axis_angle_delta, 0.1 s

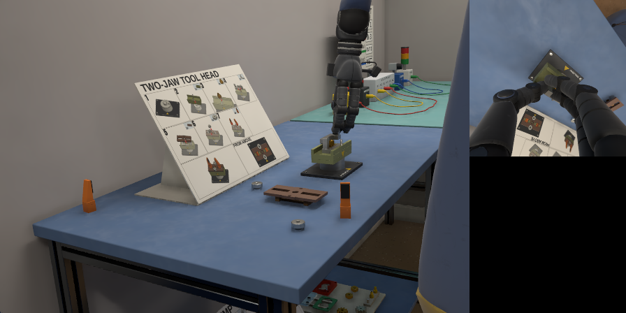R 791 -316 969, 4 14 -99, -87 49 3, 0, tips 0 -11 176, 15 3 175, -15 14 178. Camera -172 577 1233, 83 -50 -25, -53 -85 -7

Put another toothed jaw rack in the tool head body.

position: 0.0 0.0 -0.2; rotation: 0.43 -0.89 -0.14 0.1; thumb: 0.0 0.8 -0.3; index: 0.0 -0.2 -0.1; middle: 0.0 -1.4 -0.6
